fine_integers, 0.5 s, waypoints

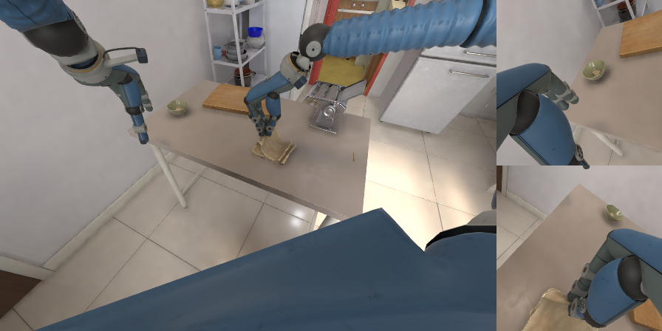R 617 -266 89, -7 -8 -99, 71 70 -11, 0, tips 27 58 199, 38 79 199, 8 79 199, -22 81 194. L 697 135 167, 0 0 -100, -100 0 0, 154, tips 26 17 196, 37 -167 198, 7 -168 200, -22 -169 194. Camera 94 -28 522, 63 -21 -75, -32 -95 0
61666,-26565,8932,-11995,-28567,1531,0,2700,5788,19872,3813,7877,19934,760,7917,19922,-2197,8111,19398,69679,13529,16684,22200,-22208,-52,15360,2643,1730,19638,3711,-16706,19849,708,-16768,19955,-2207,-16855,19367

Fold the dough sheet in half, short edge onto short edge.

57729,-30470,14573,-12185,-28990,-142,0,2936,8761,18788,3620,6415,19321,807,7279,19587,-2198,8146,19397,69706,13556,16695,22216,-22214,-25,15360,2643,1730,19638,3711,-16706,19850,708,-16768,19955,-2207,-16855,19367
